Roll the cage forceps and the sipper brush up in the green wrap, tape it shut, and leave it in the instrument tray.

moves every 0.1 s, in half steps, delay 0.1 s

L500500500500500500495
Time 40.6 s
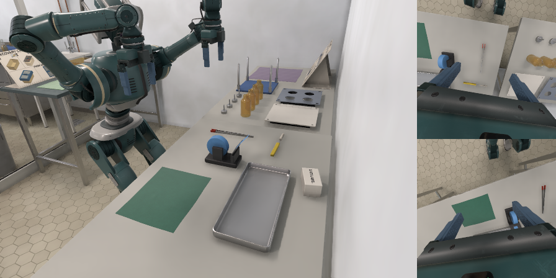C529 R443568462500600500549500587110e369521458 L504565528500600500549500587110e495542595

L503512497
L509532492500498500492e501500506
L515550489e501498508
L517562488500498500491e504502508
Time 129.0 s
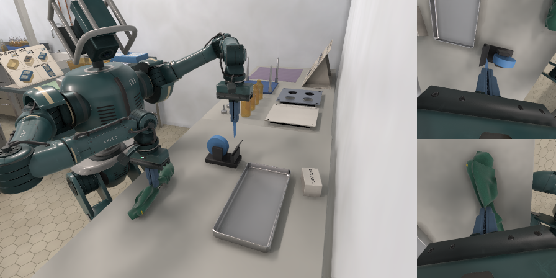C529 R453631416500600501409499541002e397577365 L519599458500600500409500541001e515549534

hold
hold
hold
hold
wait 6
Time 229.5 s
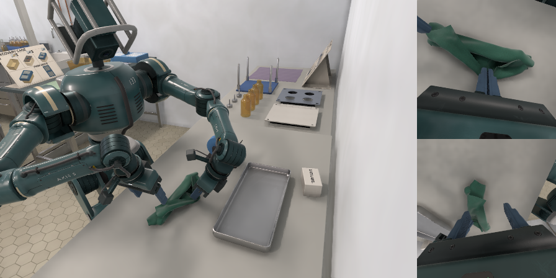C529 R456626398516592536409500540074e376589362 L483639411449583523540500592001e497586472

R517500533
R518500535500500500507
R518498535
R517500533500500500503
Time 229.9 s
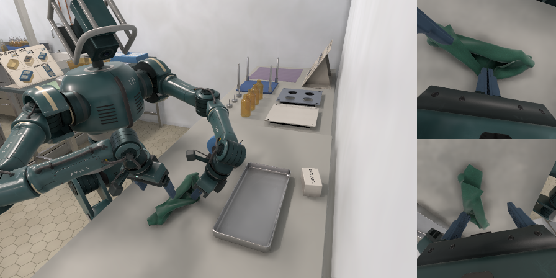C529 R461626405516592536409500540093e381590362 L483639411449583523540500591001e497586472

R514502530
R510504529
R507506526e515496502
R507508526500500500505
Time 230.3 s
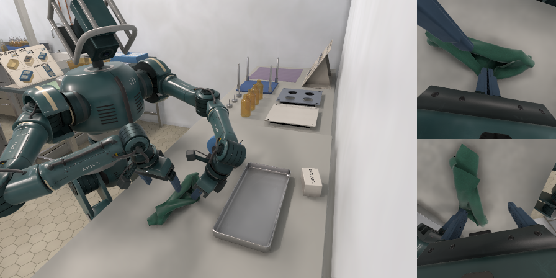C529 R463627411516592536409500541097e386590363 L483639411449583523540500591001e497586472

R510506526
R509506524
R507508526
R506508524
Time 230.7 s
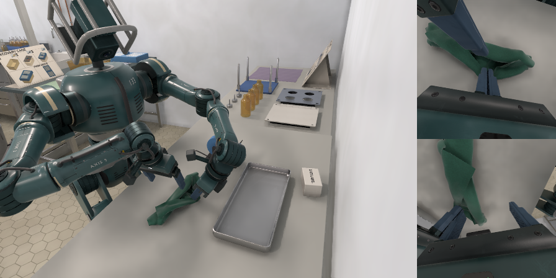C529 R464628416516592536409500541098e389590364 L483639411449583523540500591001e497586472

R503506516
R503502506500500500505
hold
hold
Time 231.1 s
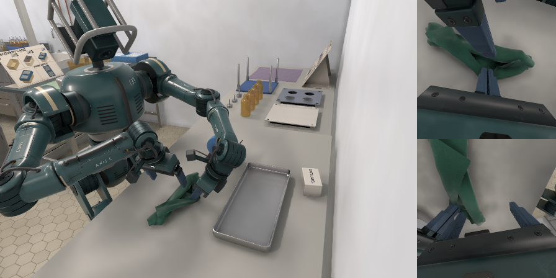C529 R465629418516592536409500540103e391591364 L483639411449583523540500591001e497586472

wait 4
R500500500500500500503
hold
hold
R500500500500500500494
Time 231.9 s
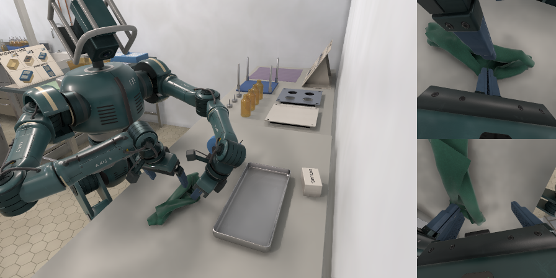C529 R465629418516592536409500540106e391591364 L483639411449583523540500591001e497586472

hold
hold
hold
hold
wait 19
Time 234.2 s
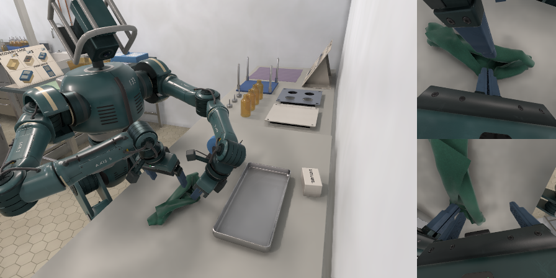C529 R465629418516592536409500540100e391591364 L483639411449583523540500591001e497586472

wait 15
R501504499500500500504
R504508499
R506512497
R506512497
R506512497
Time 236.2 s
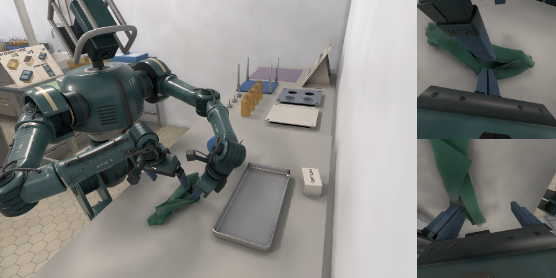C529 R466631418516592536409500540104e391592365 L483639411449583523540500591001e497586472

R506512497
R504514499
R501516499500500500503
R500516500
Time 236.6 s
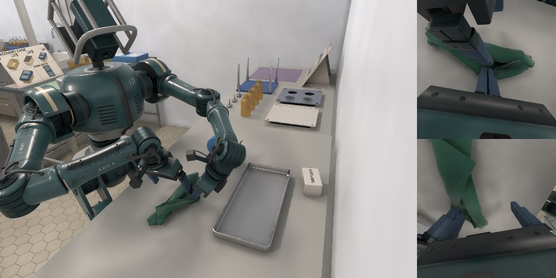C529 R467633417516592536409500540104e391593365 L483639411449583523540500591001e497586472

R500516500
R500516500500500500495
R499514501
R499510501
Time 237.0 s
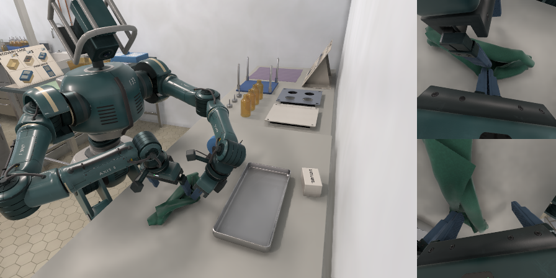C529 R467637417515592536409500540102e391595365 L483639411449583523540500591001e497586472

R496508501
R496508501
R496508501
R496506501
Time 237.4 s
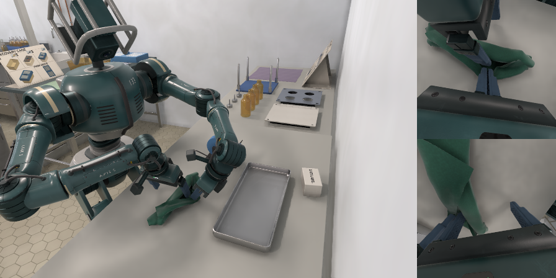C529 R466638418516592536409500540102e390596365 L483639411449583523540500591001e497586472

R494504503
R491504502
R490502504
R488500505
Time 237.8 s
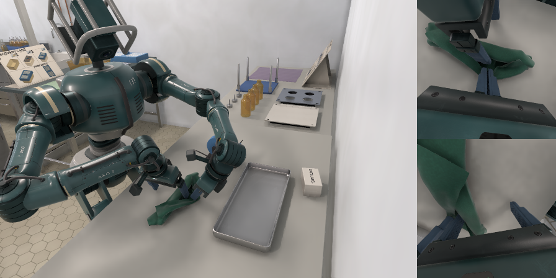C529 R464639418516592536409500540102e389596365 L483639411449583523540500591001e497586472

R488500505
R486500505
R486502505
R487502504
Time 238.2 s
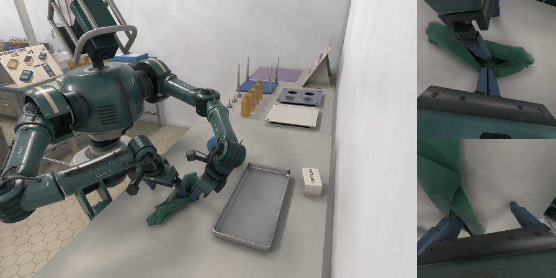C529 R462639419516592536409500540102e387596364 L483639411448583523540500591001e497586472

R487500504
R486500505
R486500505
R486502505
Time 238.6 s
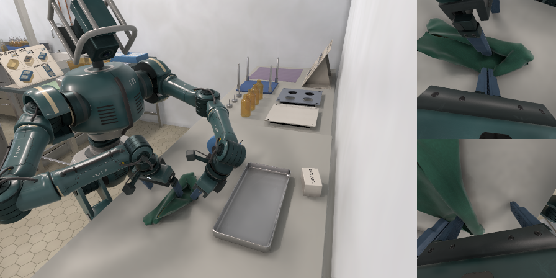C529 R460639420516592535409501541102e385596364 L483639411448582523540500591001e497586472

R484502506 L504500499
R483502508
R481502509
R484504506
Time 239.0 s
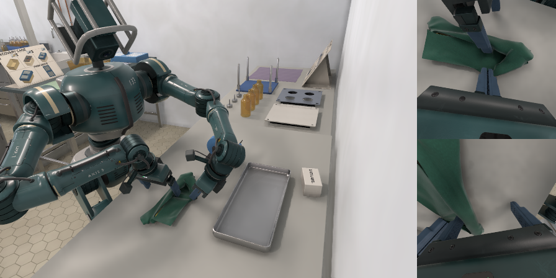C529 R458639420517592535409502541103e383596364 L482639411447582523541500591001e497586471

hold
hold
hold
hold
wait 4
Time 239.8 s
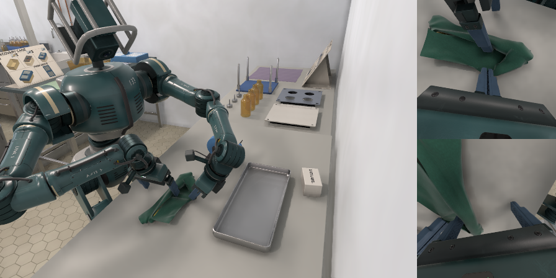C529 R457639420518592535409502541103e383596364 L482639411447582524541500591002e497586471

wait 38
R493502504
R497498503
R499496501
R499496501
R497496500
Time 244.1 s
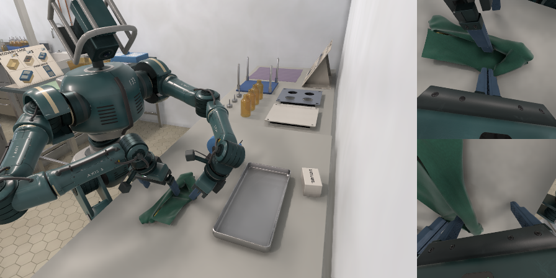C529 R458638420517592535409501541103e384596364 L482639411447582523541500591001e497586471

R496494501
R494492503
R493492504
R491494505
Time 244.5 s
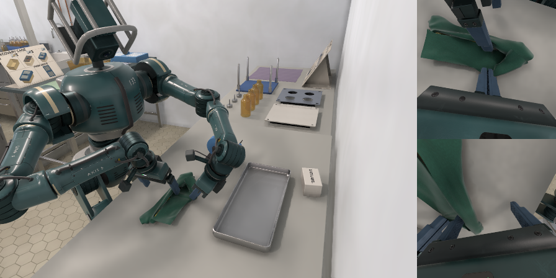C529 R457637420516592536409501540102e384595364 L483639411448582523541500591001e497586472

R493496504
R494496503
R496496501
R496496501
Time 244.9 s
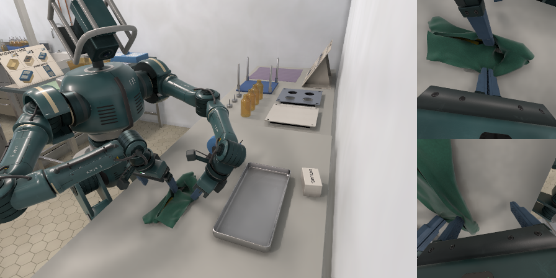C529 R456636421516592536409500540102e384595363 L483639411448583523540500591001e497586472

R496496504
R494496505
R493496504
R491496502e494492497
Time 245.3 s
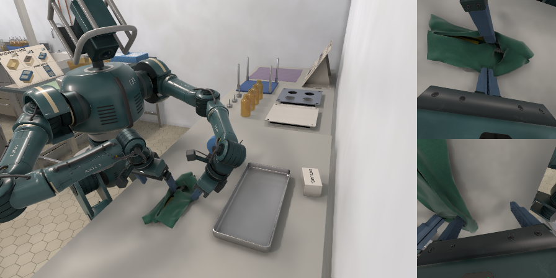C529 R455635422516592536409500540102e383594363 L483639411448583523540500591001e497586472

R491496502e492492497
R491498502e493494498
R491498502
R494500503
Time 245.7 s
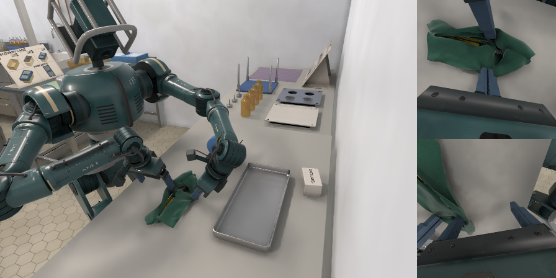C529 R453635422516592536409500540102e382593363 L483639411449583523540500592001e497586472

R499498501
hold
hold
hold
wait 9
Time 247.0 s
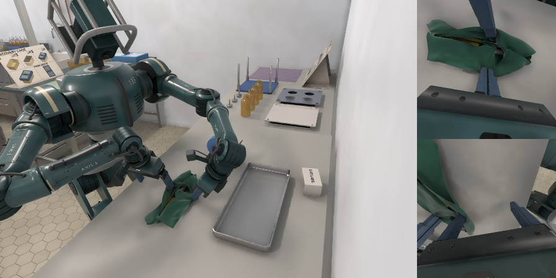C529 R453634422516592536409500540102e382593363 L483639411449583523540500591001e497586472

hold
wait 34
R504500499500500500495
R506500497
R507502496500500500495
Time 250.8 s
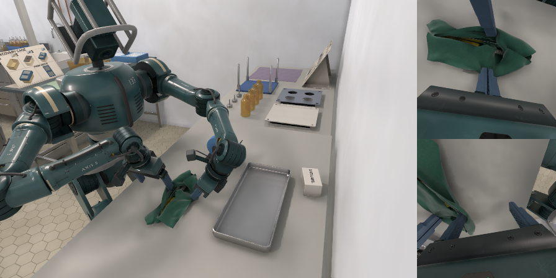C529 R454634422516592536409500540097e382593363 L483639411449583523540500591001e497586472

R507502496
R509502498500500500495
R509500498
R507500496500500500495
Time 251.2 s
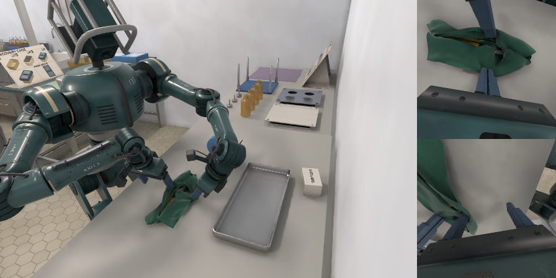C529 R455635422516592536409500540087e383593363 L483639411449583523540500591001e497586472

R507500496
R507502496500500500495
R507502496
R507500496500500500495
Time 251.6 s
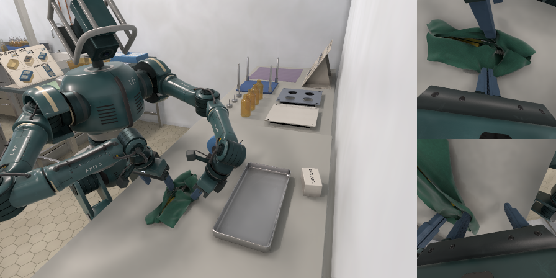C529 R457635421516592536409500540077e384593363 L483639411449583523540500591001e497586472

R509500498
R509500498500500500495
R509500498
R507500496500500500495
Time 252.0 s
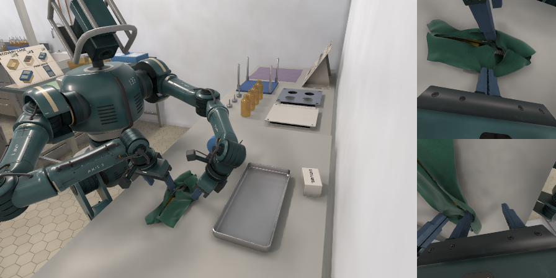C529 R459635420515592536408500540062e385593364 L483639411449583523540500591001e497586472

R507500496
R507500496500500500495
R509500498
R506500497500500500495
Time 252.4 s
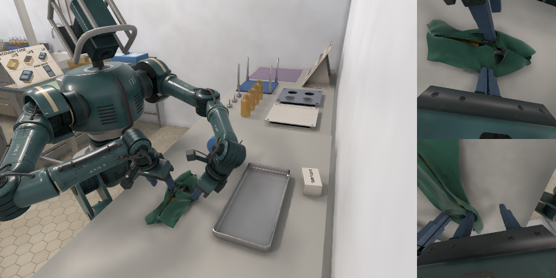C529 R460635419515592536408500540052e386594364 L483639411449583523540500591001e497586472

hold
R500500500500500500495
hold
R500500500500500500495
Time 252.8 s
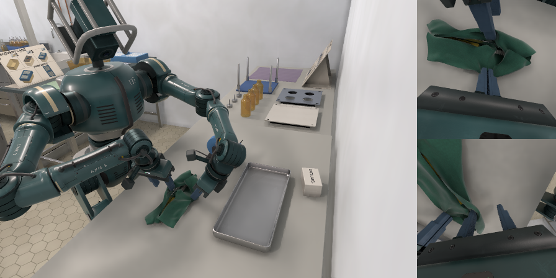C529 R460635419515592536408500540047e387594364 L483639411449583523540500591001e497586472

hold
R500500500500500500495
hold
R500500500500500500495
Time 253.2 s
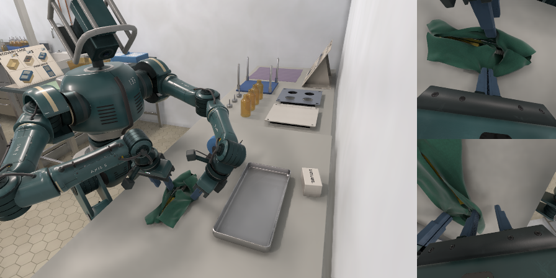C529 R460635419515592536408500540037e387594364 L483639411449583523540500591001e497586472

hold
R500500500500500500495
hold
R500500500500500500495
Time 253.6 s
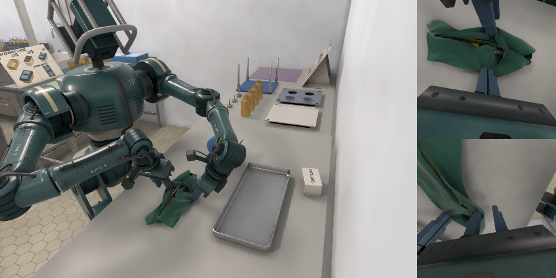C529 R460635419516592536408500540023e387594364 L483639411449583523540500591001e497586472

hold
R500500500500500500495
hold
R500500500500500500495
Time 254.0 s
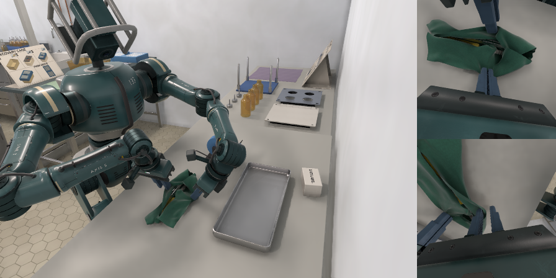C529 R460635419516592536408500540017e387594364 L483639411449583523540500591001e497586472

hold
R500500500500500500497
hold
R500500500500500500497
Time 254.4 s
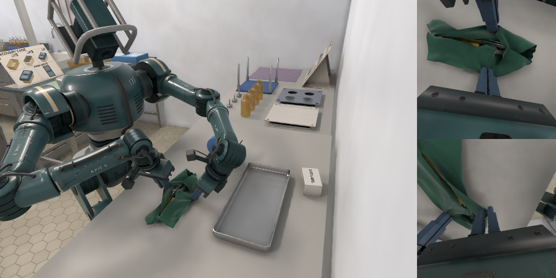C529 R460635419516592536409500540008e387593364 L483639411449583523540500591001e497586472

hold
R500500500500500500497
hold
hold
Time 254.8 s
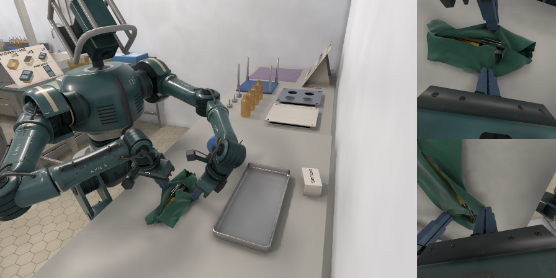C529 R460635419516592536409500540001e387593364 L483639411449583523540500591001e497586472

R500500500500500500505
hold
hold
hold
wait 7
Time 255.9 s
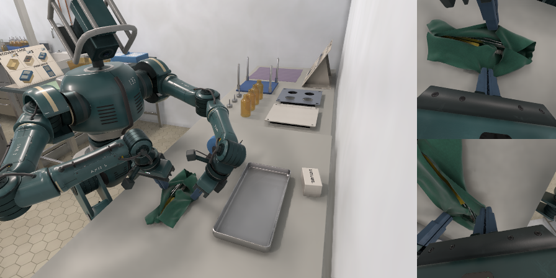C529 R460635419516592536409500540002e387593364 L483639411449583523540500591001e497586472

hold
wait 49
R497494500
R494488500
R493482498
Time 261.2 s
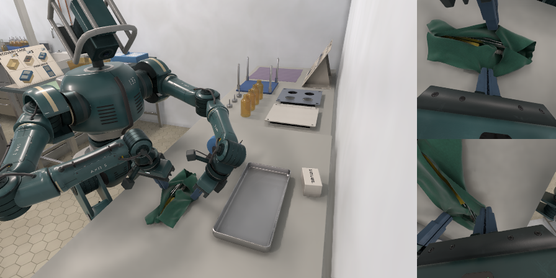C529 R460634419516592536408500540002e386593364 L483639411449583523540500591001e497586472

R492484497
R492484497
R492484497
R489490499
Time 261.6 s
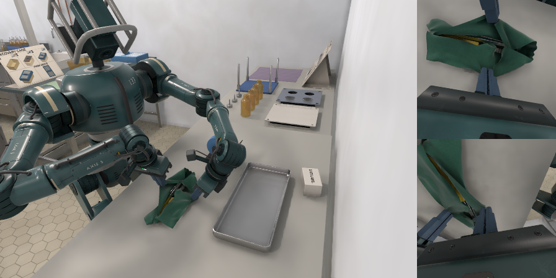C529 R458630419516592536409500540002e385591363 L483639411448583523540500591001e497586472

R486500499
R484506501
R484506501
R484504501
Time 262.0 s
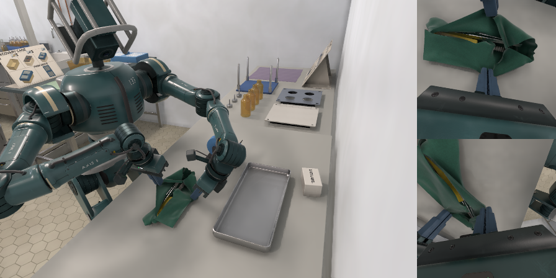C529 R456630419516592536409500540002e382592363 L483639411448582523540500591001e497586472

R483504502
R483504502
R483506502
R483508502
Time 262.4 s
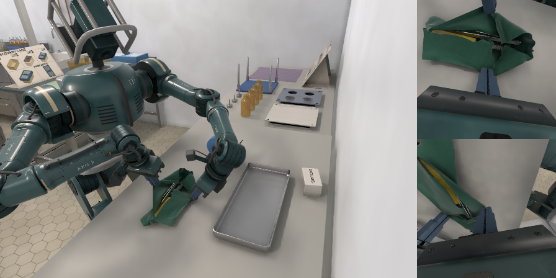C529 R453631419516592535409501541002e379592362 L483639411448582523541500591001e497586471

R484510503
R486512502
R486512502
R484512503
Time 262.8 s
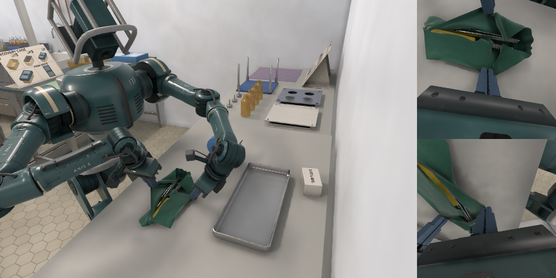C529 R451633419517592535409501541002e377593362 L482639411447582523541500591002e497586471

R484512503
R484512503
R484512503
R484510503
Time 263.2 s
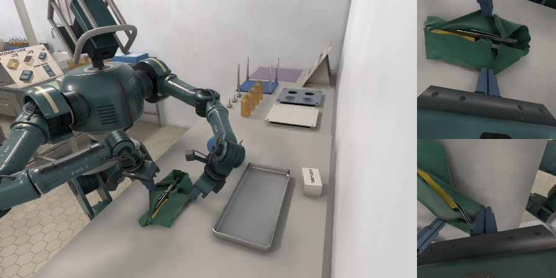C529 R449636419517592535409502541002e375594362 L482639411447582523541500591002e497586471

hold
R491502502
hold
hold
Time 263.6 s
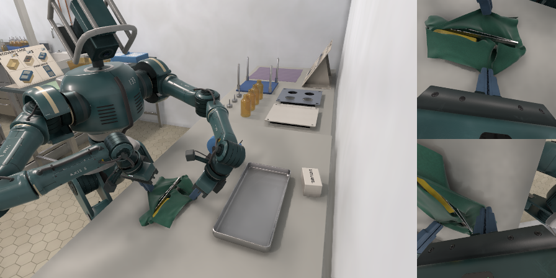C529 R448636419517592535409501541002e375594362 L482639411448582523541500591001e497586471

hold
hold
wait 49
L503500500
L501502501
